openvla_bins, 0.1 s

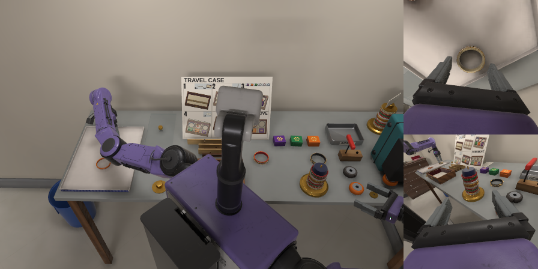R 598 223 1139, -69 -34 64, 71 -51 49, 94. L -442 -17 1514, 2 70 71, -68 -51 52, 83. Base. Camera 1858, -2 -70 -71

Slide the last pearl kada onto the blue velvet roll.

128 128 128 128 128 128 255 128 130 130 128 128 128 225 128 128 128
